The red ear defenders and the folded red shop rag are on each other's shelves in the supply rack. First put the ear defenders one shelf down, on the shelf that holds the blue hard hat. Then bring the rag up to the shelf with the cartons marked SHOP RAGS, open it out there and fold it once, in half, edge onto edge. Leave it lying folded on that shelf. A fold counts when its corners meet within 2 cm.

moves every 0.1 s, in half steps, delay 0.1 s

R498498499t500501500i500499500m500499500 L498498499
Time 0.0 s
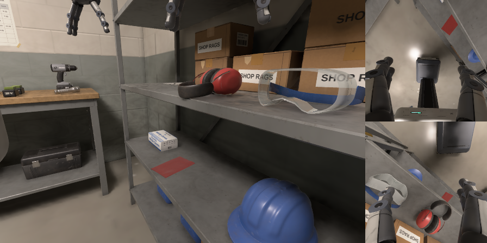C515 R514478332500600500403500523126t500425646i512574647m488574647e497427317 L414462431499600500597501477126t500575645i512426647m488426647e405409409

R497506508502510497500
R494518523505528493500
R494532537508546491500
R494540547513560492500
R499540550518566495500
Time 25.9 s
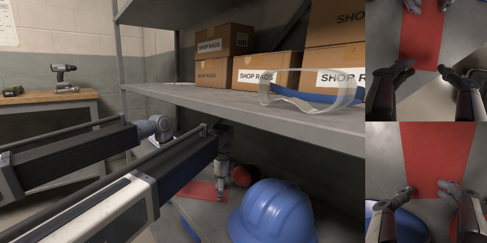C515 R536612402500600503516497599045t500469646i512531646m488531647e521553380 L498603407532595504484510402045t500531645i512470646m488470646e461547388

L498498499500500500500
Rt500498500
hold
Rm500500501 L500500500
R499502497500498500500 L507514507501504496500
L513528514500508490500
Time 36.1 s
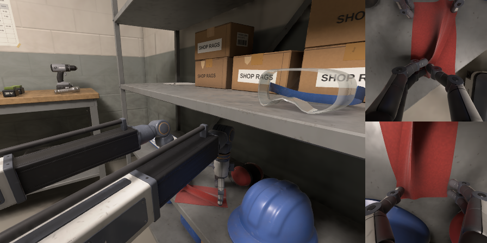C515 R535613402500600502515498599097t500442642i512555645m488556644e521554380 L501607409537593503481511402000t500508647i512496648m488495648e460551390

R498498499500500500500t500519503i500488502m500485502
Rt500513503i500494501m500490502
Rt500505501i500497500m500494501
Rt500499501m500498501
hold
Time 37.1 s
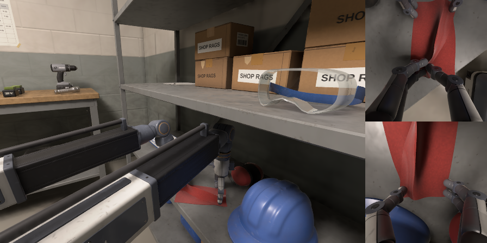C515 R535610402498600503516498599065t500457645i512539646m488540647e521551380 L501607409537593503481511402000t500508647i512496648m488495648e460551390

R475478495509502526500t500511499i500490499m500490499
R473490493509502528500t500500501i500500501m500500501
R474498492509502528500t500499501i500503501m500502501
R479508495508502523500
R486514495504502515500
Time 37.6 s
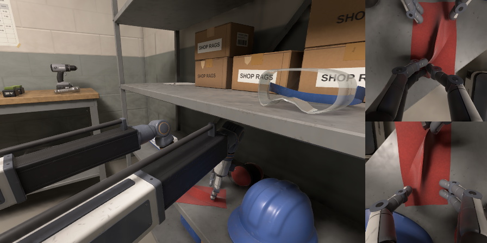C515 R528609400475596511519494598055t500463646i512535646m488535647e527552375 L500607409537593503481511402000t500508647i512496648m488495648e460551390

hold
hold
hold
R506490492502504501500t500505500i500495500m500495500
R514484483505506503500
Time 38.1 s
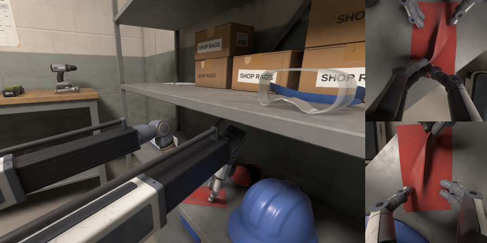C515 R527610400472595511519494598055t500463646i512536646m488535647e528554374 L501607409537593503481511402000t500508647i512496648m488495648e460551390

R520486478507508505500t500501500i500499500m500499500
R522492479507510505500t500504499i500497499m500496499
R516502484505508503500t500501500i500499500m500499500
R511512488503504502500t500505500i500497500m500496500
R502518494502502501500t500500501i500499500m500500501
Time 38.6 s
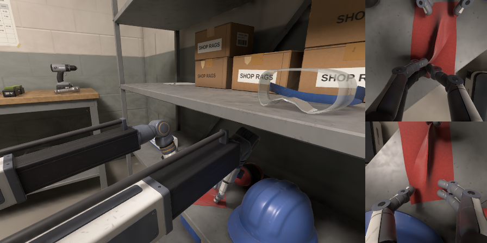C515 R533610395470594518527490596044t500469645i512531646m488530647e534554366 L500607409537593503481511402000t500508647i512496648m488495648e460551390

R499516497t500499500
R498508499m500501500
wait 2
R500502500t500498501m500501500
Rt500502501i500497501m500496500
Rt500511501i500489501m500488500
Ri500489500
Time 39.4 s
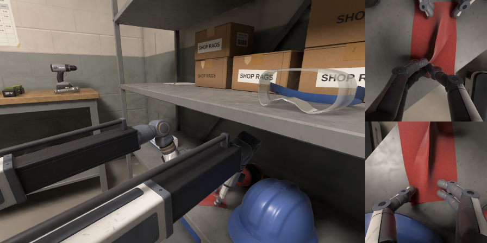C515 R533612395469594518527490596041t500471645i512529647m488528647e534556366 L500607409537593503481511402000t500508647i512496648m488495648e460551390

Rt500511500i500488500m500488500
R498502499t500504499i500496499m500496499
Rt500508497i500493498m500492498
Rt500511496i500491497m500490497
hold
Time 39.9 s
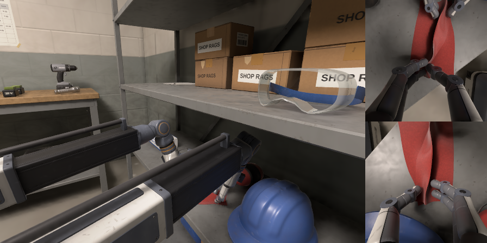C515 R533612395470593519527490596013t500485644i512515646m488516645e534556366 L500607409537593503481511402000t500508647i512496648m488495648e460551390

hold
Rt500504498i500496499
Rt500504499i500497500m500496500
Rt500502500i500498500m500497500
R498496499i500499500
R498494499t500501500m500498500
R498492499t500500501i500500501m500499500
R498488499t500499501i500501501m500501501
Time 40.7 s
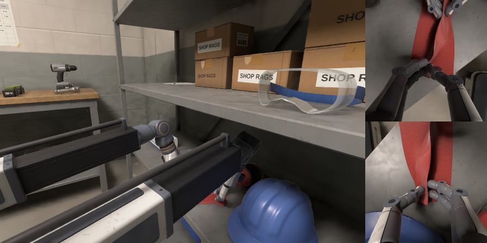C515 R533612395470594518527490596004t500489644i512511645m488511645e534556366 L501607409537593503481511402000t500508647i512496648m488495648e460551390

R498488499
R498490499
R500492500
Rt500499500
R498496499
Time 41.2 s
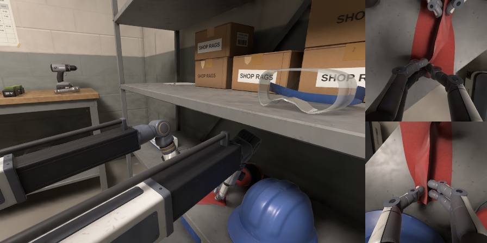C515 R533610395470594518527490596006t500488644i512511646m488512646e534554366 L501607409537593503481511402000t500508647i512496648m488495648e460551390

Ri500501500
Rt500496501i500504501m500503501
hold
hold
Ri500501500
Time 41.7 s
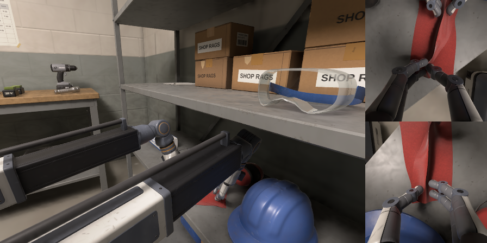C515 R533610395470594518527490596013t500484645i512515647m488515647e534554366 L501607409537593503481511402000t500508647i512496648m488495648e460551390

hold
Rt500505500i500494500m500495500
Ri500495500
Rt500505500i500494500m500495500
Rt500505500i500494500m500495500
Rt500505500i500494500m500495500
Rt500505500i500494500m500494500
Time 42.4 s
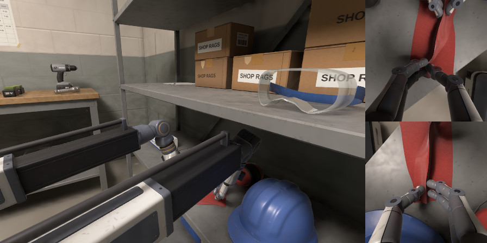C515 R533610395470594518527490596001t500490646i512508647m488509647e534554366 L501607409537593503481511402000t500508647i512496648m488495648e460551390

Rt500506499i500493499m500493499
Rt500502499m500492499
Rt500506498i500495498m500495498
Rt500511495i500493496m500492496
Rt500515493i500490495m500489494
Rt500516493i500489495m500487494
hold
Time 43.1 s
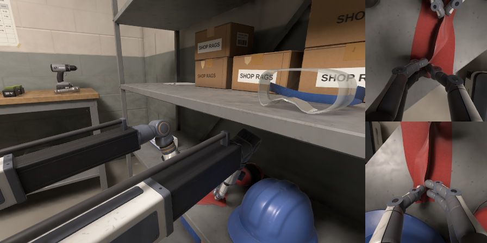C515 R533610395470594518527490596000t500490647i512505648m488508648e534554366 L500607409537593503481511402000t500508647i512496648m488495648e460551390

Rm500488495
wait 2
R498488499
R498478499
R498474499
R498476499
R500484500
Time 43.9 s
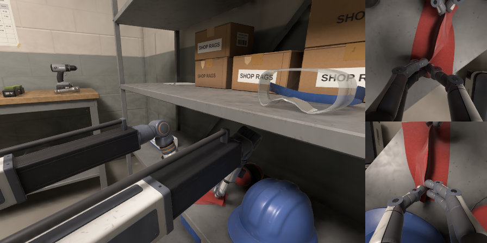C515 R533606395470594518527490596000t500490647i512505648m488508648e534551366 L501607409537593503481511402000t500508647i512496648m488495648e460551390

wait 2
R498496499
hold
R498506499
R498516499
R498520499
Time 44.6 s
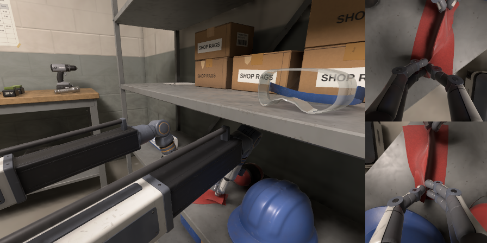C515 R533607395470594518527490596000t500490647i512505648m488508648e534552366 L501607409537593503481511402000t500508647i512496648m488495648e460551390

R498520499
R498520499
R498518499
R498514499t500505496i500498497m500497497
R500510500t500487499i500515499m500513499
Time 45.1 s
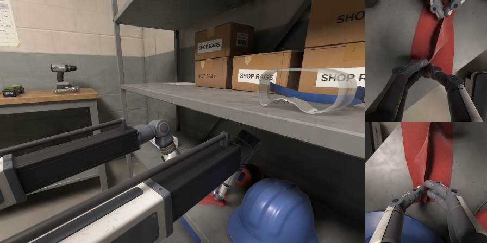C515 R532611395469593519527490596000t500491646i512506648m488508648e534555366 L500607409537593503481511402000t500508647i512496648m488495648e460551390

Rt500475499i500527499m500524499
Rt500473500i500528500m500526500
Rt500478500i500517500m500526501
Rt500483500m500519500
Rt500486501m500513500
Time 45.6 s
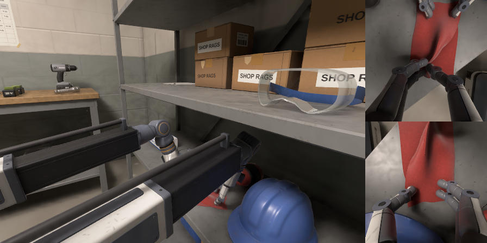C515 R533612395470594518527490596049t500468644i512533647m488534646e534556366 L500607409537593503481511402000t500508647i512496648m488495648e460551390

Rt500489501m500503500
Rt500501501i500497500m500496500
Rt500509500i500494499m500491500
Rt500514499i500491498m500489499
hold
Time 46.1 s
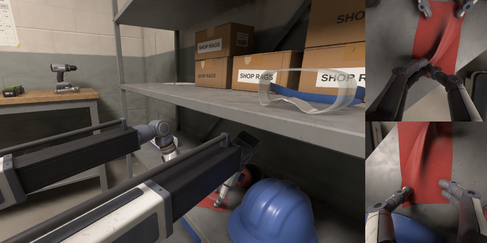C515 R533612395469594518527491596051t500465644i512530646m488536646e534556366 L501607409537593503481511402000t500508647i512496648m488495648e460551390

Rt500508499i500494499m500493499
R498502499t500503500i500496500m500495500
Rt500501501i500498501
Rt500499502m500498501
hold
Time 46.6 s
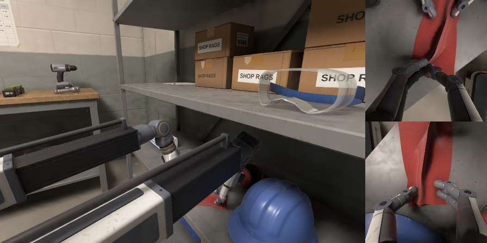C515 R533612395470594518527490596034t500475644i512523645m488529645e534556366 L500607409537593503481511402000t500508647i512496648m488495648e460551390

hold
R498504499500500500500
R497506501497500501500
R497508501494500501500
R497508501493500503500t500498501
Rt500494501i500505501m500503501
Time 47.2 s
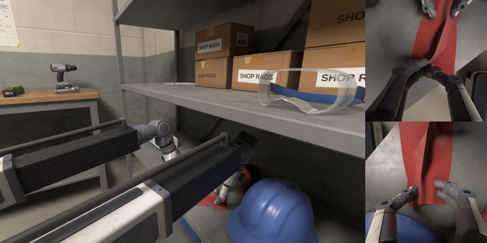C515 R533612395469594516527493596034t500475645i512523646m488529646e534556368 L500607409537593503481511402000t500508647i512496648m488495648e460551390

R498510499t500484502i500516502m500512502
Rt500477501i500524501m500520501
Rt500477500i500521500m500521501
Rt500479499m500519500
Rt500482499i500506499m500515500
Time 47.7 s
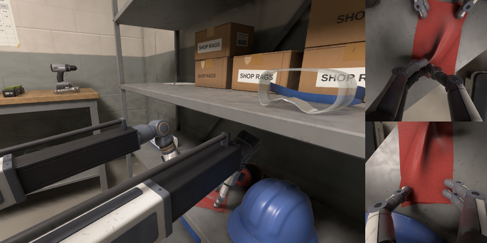C515 R533612395469594515527494596070t500457645i512547647m488542646e535556368 L501607409537593503481511402000t500508647i512496648m488495648e460551390

Rt500483499m500517499
Rt500485499m500517499
Rt500487499m500512499
Rm500498500
Rt500494500m500492501
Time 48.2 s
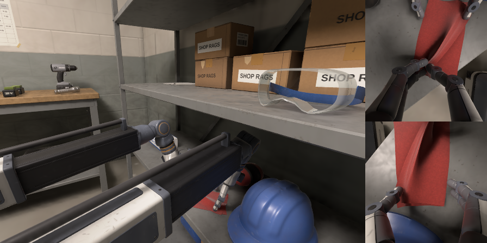C515 R533612396468594514528495596093t500443644i512550647m488557646e535556369 L501607409537593503481511402000t500508647i512496648m488495648e460551390

Rt500496500
Rt500503501i500498500m500497501
Rt500511501i500495500m500494501
Rt500516501i500491500m500491501
Rt500515501m500490501
Rt500512500i500494500m500491501
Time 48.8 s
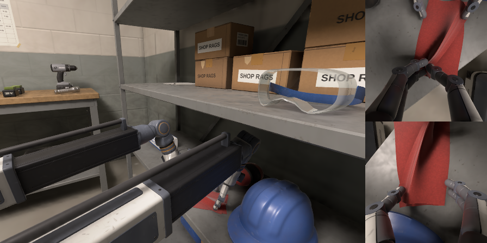C515 R533612395468594514528495596076t500453645i512542647m488552647e535556369 L500607409537593503481511402000t500508647i512496648m488495648e460551390

R498508499t500507500i500497500
Rt500502500i500501500m500496500
Rt500499501i500501500
Rm500496500
R498506499m500496500
R498500499
R498492499
R498486499t500499500i500499500m500498500
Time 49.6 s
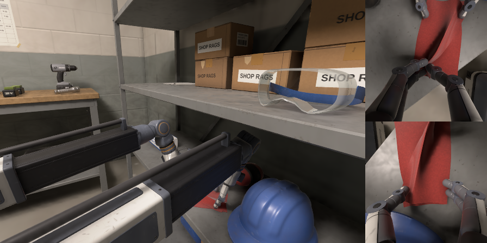C515 R533612395468594514527495596069t500457646i512541647m488547647e535556368 L500607409537593503481511402000t500508647i512496648m488495648e460551390

R497482498503502499500t500497500i500504500m500498500
R493482495504506498500t500492500i500509500m500504500
R491486492507510497500m500504500
R490488490507512497500
R490490490504510498500
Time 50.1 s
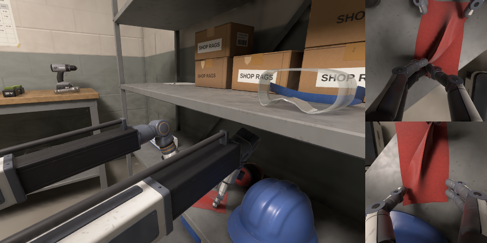C515 R532609394470594519532491594082t500450646i512548647m488549647e532553364 L501607409537593503481511402000t500508647i512496648m488495648e460551390

hold
hold
Rt500504500i500498500m500497500
Rt500512500i500489500m500489500
Rt500512500i500488500m500488500
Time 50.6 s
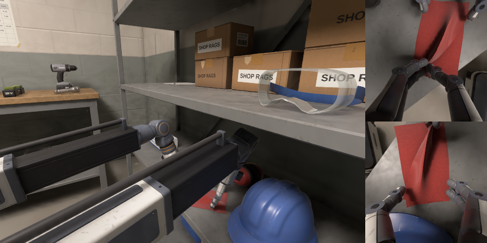C515 R531608393472594521535490593076t500453646i512546647m488546647e531553363 L501607409537593503481511402000t500508647i512496648m488495648e460551390

Ri500488500m500488500
Rt500504500i500495500m500495500
Rt500504500i500495500m500495500
Rt500504500
Rm500498500
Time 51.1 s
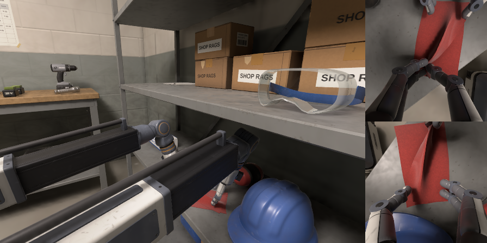C515 R531608393472594521535490593053t500464646i512534647m488534647e531553363 L501607409537593503481511402000t500508647i512496648m488495648e460551390

Rm500499500
Rt500501500m500499500
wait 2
R487496501503506502500t500502500i500499500m500499500
R475494505505512503500t500506498i500496499m500496499
R469496506504514505500t500503499i500498500m500498500
R468496507504514505500t500506498i500495499m500495499
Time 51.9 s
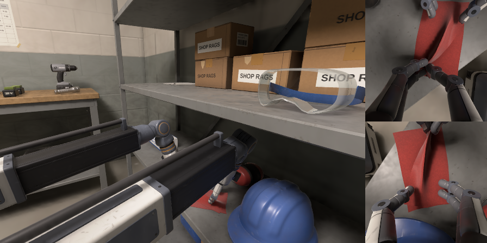C515 R527608394471592525542489590045t500469645i512531646m488531646e527553361 L500607409537593503481511402000t500508647i512496648m488495648e460551390

R468498507505516506500t500499500i500499500m500500501
R468500507505514506500t500498501
R475508505504512505500
R482514502503508502500
R492510502i500501500
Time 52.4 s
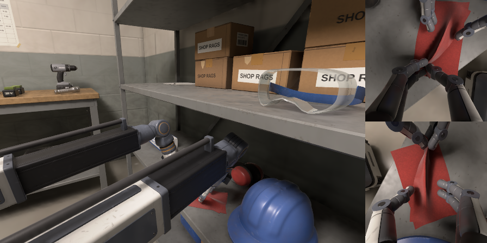C515 R520609396470590531552488585045t500468645i512530646m488531647e522555359 L500607409537593503481511402000t500508647i512496648m488495648e460551390

R497502501
hold
Rt500504500i500496500m500495499
Rt500512500i500489500m500487499
Rt500512500i500489501m500487500
Rt500511500i500489500m500489500
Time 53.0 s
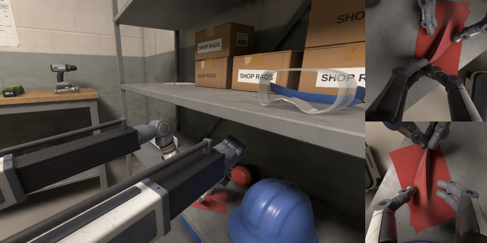C515 R520611396470590532552488584032t500475646i512524646m488524646e521557358 L500607409537593503481511402000t500508647i512496648m488495648e460551390

Rt500503499i500498499m500498499
Rt500503500i500497500m500497500
Rt500503499i500498499m500498499
Rt500507498i500494499m500494499
Rt500510497i500492498m500492498
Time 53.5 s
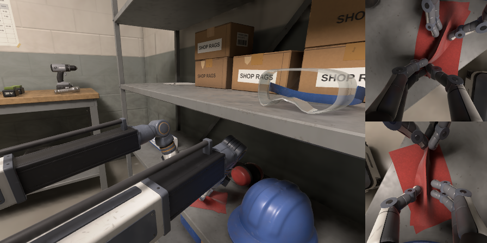C515 R520611396470590532552488584014t500484644i512516646m488515646e521557358 L500607409537593503481511402000t500508647i512496648m488495648e460551390

Rt500509497i500493498m500493498
Rm500495498
Rt500501500i500498500m500498500
Rt500498501i500500501m500500501
Rt500497502i500501501m500501501
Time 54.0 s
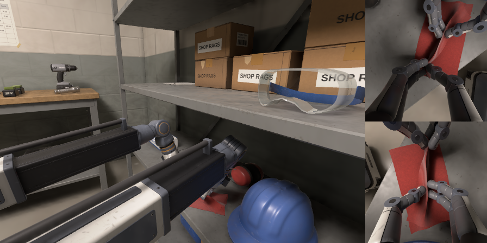C515 R520611396470590532552488584001t500491643i512510645m488510645e521557358 L501607409537593503481511402000t500508647i512496648m488495648e460551390

Rm500501501
Rt500498501i500502501m500501501
hold
Rt500494501i500504501m500505501
hold
R505496493498502499500t500496501
R511496488497504498500
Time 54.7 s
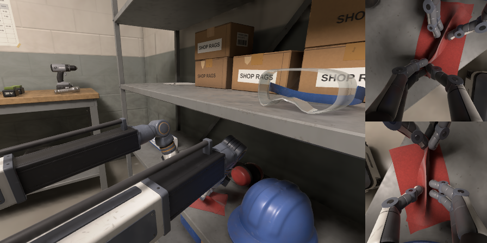C515 R520611396470590532552488584013t500484645i512514646m488514647e521557358 L500607409537593503481511402000t500508647i512496648m488495648e460551390

R515496486495504497500
R516498487495504497500
R516498487496504495500
R515496486496504495500
R515496486496504495500
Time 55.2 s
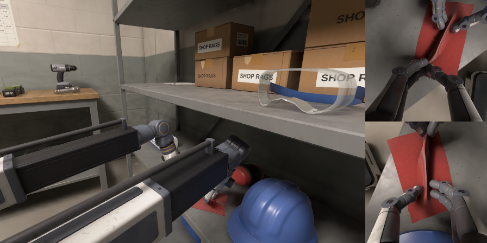C515 R525611393475592529556489582015t500483645i512515646m488515647e523556356 L501607409537593503481511402000t500508647i512496648m488495648e460551390

R515498486496504495500
R515498486496504495500
R514496487495504497500
R510496492497504498500
hold
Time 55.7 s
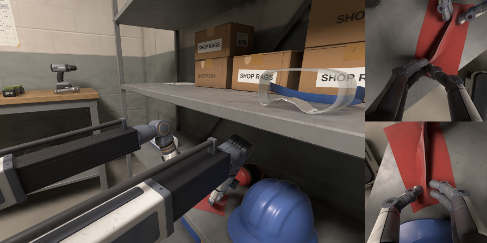C515 R529611390479594526558490581015t500483645i512515646m488515647e524555355 L501607409537593503481511402000t500508647i512496648m488495648e460551390

R499496497
hold
hold
R493498503
R488498506t500503500i500497500m500496500
R491496506t500505500i500496500m500495500
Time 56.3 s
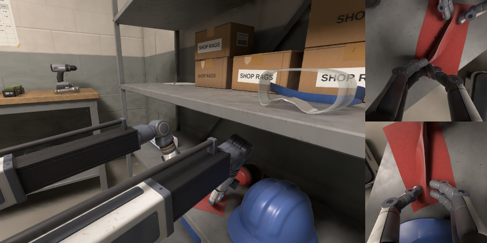C515 R528611390479594526558490581014t500484645i512515646m488515647e523555356 L500607409537593503481511402000t500508647i512496648m488495648e460551390

R496496502i500496500m500495500
Rt500505500i500495500m500494500
Rt500505500i500495500m500494500
Rt500505500i500495500m500494500
Rt500505500i500495500m500493499
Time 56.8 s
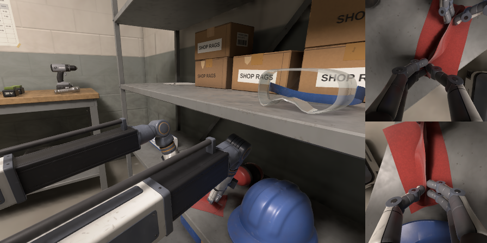C515 R528611390479594527558490581002t500490646i512509647m488509648e523555356 L500607409537593503481511402000t500508647i512496648m488495648e460551390

Ri500494500m500492499
Rt500502499i500493499m500497498
Ri500492498m500497498
Rt500508497i500494497m500492497
Rt500512495i500492496m500489496
Rt500515494i500490495m500486495
